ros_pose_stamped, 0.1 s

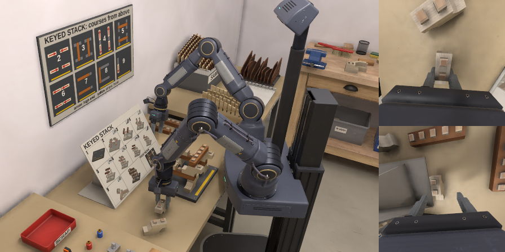R 505 -297 83, 11 22 -97, -42 -88 -24, 75. L 434 165 30, 0 0 -100, 96 -28 0, 29. Base. Camera 370 1317 1105, -2 -86 -52, -100 -2 6
right_pose: {position: {x: 0.5046, y: -0.2971, z: 0.0834}, orientation: {x: -0.968, y: 0.218, z: -0.028, w: 0.119}}
right_gripper: {position: 0.0749}
left_pose: {position: {x: 0.4339, y: 0.1650, z: 0.0302}, orientation: {x: 0.800, y: 0.600, z: -0.001, w: 0.000}}
left_gripper: {position: 0.0291}
base: {forward: 0.0000, left: 0.0000, turn_left: 0.000}

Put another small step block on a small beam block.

right_pose: {position: {x: 0.5044, y: -0.2971, z: 0.0836}, orientation: {x: -0.968, y: 0.218, z: -0.028, w: 0.119}}
left_pose: {position: {x: 0.4312, y: 0.1654, z: 0.0516}, orientation: {x: 0.800, y: 0.600, z: -0.001, w: 0.000}}
left_gripper: {position: 0.0000}
base: {forward: 0.0000, left: -0.0001, turn_left: 0.001}
